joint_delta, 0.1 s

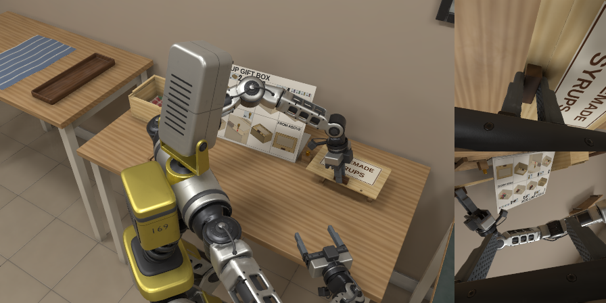R joints 91 91 -120 115 3 56 -120, 337 -214 160, 17 99 -4, -99 17 0, 90. L joints 106 1 -126 56 129 -58 164, 581 -12 100, 14 -22 -97, 85 53 0, 17. Torso joints 351. Base. Camera -191 -792 1150, 30 68 -67, 91 -41 0

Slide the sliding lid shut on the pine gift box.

L549544507641476532520483 B500500500
